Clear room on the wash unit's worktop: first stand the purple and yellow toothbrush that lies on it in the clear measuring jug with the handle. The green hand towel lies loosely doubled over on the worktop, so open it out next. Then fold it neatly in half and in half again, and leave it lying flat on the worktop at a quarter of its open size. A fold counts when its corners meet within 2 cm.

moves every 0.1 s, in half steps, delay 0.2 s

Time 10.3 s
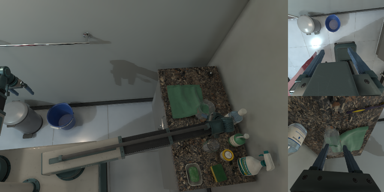C564 R617764347501586550401493514047e591710310 L328773381500600500599500511080e331710356

R518488499508480495497
R516488501506482494507
R514490501506484496500
R506492500504490498500
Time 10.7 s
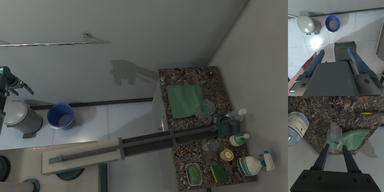C564 R622762347497583555400498497044e599710308 L328773381500600500599500511080e331710356

hold
hold
hold
hold
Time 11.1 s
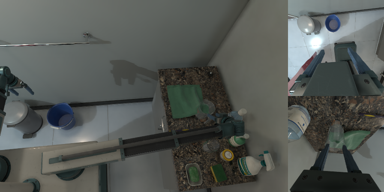C564 R624761348494582557401500489044e603710307 L328773381500600500599500511080e331710356

L498500500
R498506500e500510500 L498508500e500510500
R498522498e500524500 L498524498e500524500
R498538500e500538502 L498540498e500538498
R498548500e500544504 L498550500e500544500
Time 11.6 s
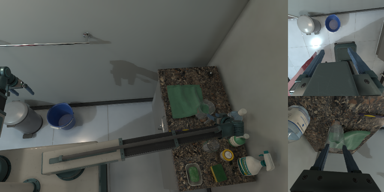C564 R624763348494582557401500489044e603711307 L328774381500600500599500511080e331711356

R498552500e499544508 L498556500e500544500
R498550498e500544504 L498554498e500544500
R498548498e500544502 L498554498e500544500
R498542498e500544498 L498548500e500544500
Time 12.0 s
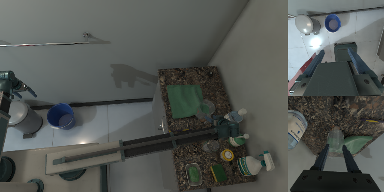C564 R624773348494583556401500489044e603720308 L328784381500600500599500511080e331720356

R498528500e500536494 L498536500e500536500
hold
hold
hold
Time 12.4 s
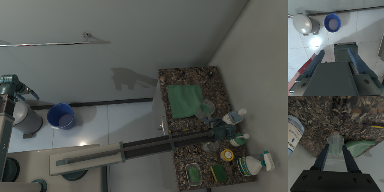C564 R624782348494582557401500489044e603729307 L328793381500600500599500511080e330729356

hold
R498496498500500500460
R498496498500500500460
R498496498500500500460
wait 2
R498496500500500498464
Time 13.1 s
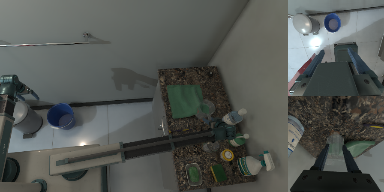C564 R624781348494582557401500489044e603730307 L328792381500600500599500511080e330730356

hold
R500496500
hold
hold
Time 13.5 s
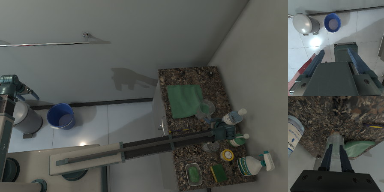C564 R624781348494582557401500489022e602730307 L328792381500600500599500511080e331730356

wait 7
R500494500
R500488500e500492500 L498492498e500492500
R498482500e500486500 L498484498e500486500
R496482498 L498486500
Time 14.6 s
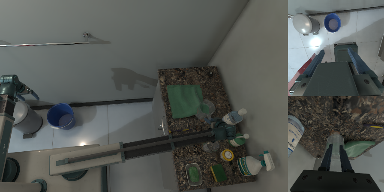C564 R624781348494582557401500489022e603730307 L328792381500600500599500511080e331730356

L498494500
hold
hold
hold
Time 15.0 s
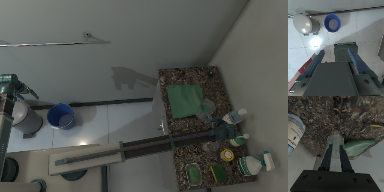C564 R624779348494582557401500489022e602727307 L328790381500600500599500511080e330727356

R502494498
R506494496
R506494494502500500500
R506494494
R508494495
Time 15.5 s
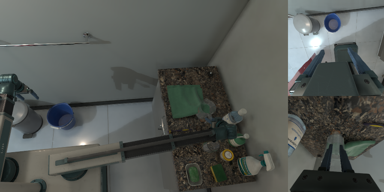C564 R625779348494582557401500489022e603728307 L328790381500600500599500511080e330728356

R510494495
R511494493
R511494493
R510494495
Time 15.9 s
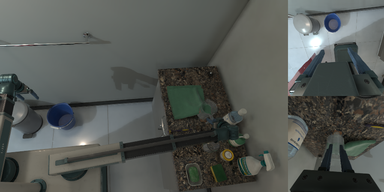C564 R627779347494582557401500489022e606728306 L328790381500600500599500511080e330728356

R510494495
R510494495
R510494495
R512494495502500502500
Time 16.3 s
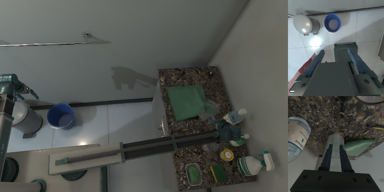C564 R630779346494582557401500489022e608728305 L328790381500600500599500511080e330728356

R513494493
R511494493
R508494495
R508494495
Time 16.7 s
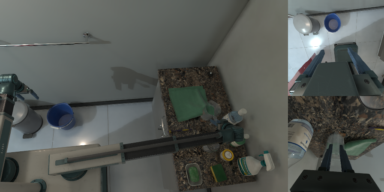C564 R633779345493582557401499489022e612728304 L328790381500600500599500511080e330728356

R508494495
R508494495
hold
R500494498
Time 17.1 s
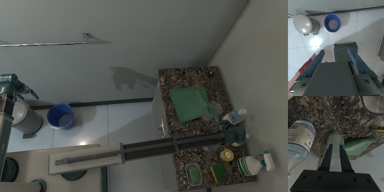C564 R635779344493582557401499489022e614728304 L328790381500600500599500511080e330728356

hold
hold
R500498498 L498502498
R500504498 L498506498
R498506498 L498510500
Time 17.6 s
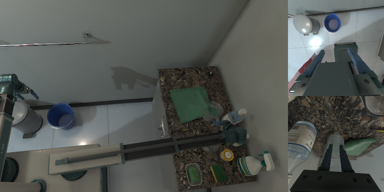C564 R636779343493582558401499489022e615728303 L328790381500600500599500511080e330728356

L498506500
R498496500
hold
hold
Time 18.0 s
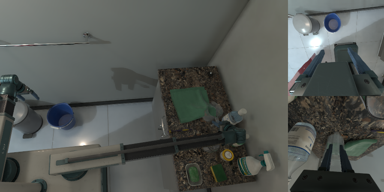C564 R636781343493582557401499489022e615729303 L328792381500600500599500511080e330729356

hold
R498496498500500500522
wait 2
R498494500
hold
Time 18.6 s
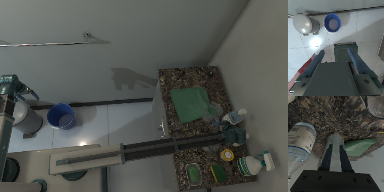C564 R636781343493582557401499489022e615729304 L328792381500600500599500511080e330729356

hold
hold
hold
R498490496504500498500 L512498505502502500500
R498484496508500499500 L523498510504506500500
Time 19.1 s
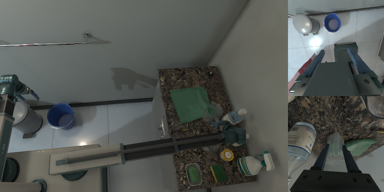C564 R636781343493582557401499489044e615729303 L328792381500600500599500511080e330729356

R498482494510500501500 L529498510504506500500
R498480494512500501500 L531498510506506498500
R498478494512500501500 L533498510506508498500
R498478496512500501500 L535498511506508500500
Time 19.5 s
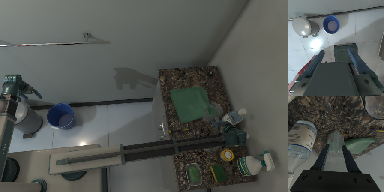C564 R636779342493578562401500489044e615729301 L334792383499600503600500507080e334729356

R498478494512500501500 L539498513506508500500
R499476492514500501500 L541498513506508500500
R499474492514500501500 L541498513506508498500
R496474494514498501500 L541498513506508498500
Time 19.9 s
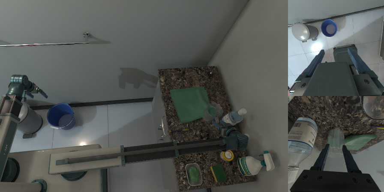C564 R636775341493572569401500489044e615729296 L342792386500600507600500501080e341729356

R496474496514498499500 L543498513506508498500
R498474494514500499500 L545496513508508499500
R498474494512500501500 L545496513508510499500
R498476496512498501500 L545496513508510499500
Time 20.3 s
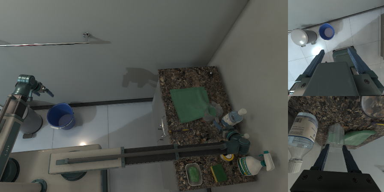C564 R636770340492564576401501489044e615729291 L352792389501599512600500495080e348729356

R496478498510498499500 L549496516508510499500
R496480496508498499500 L551496516508510499500
R496482498508498499500 L551496514506510498500
R496484500506500498500 L553496514508510499500
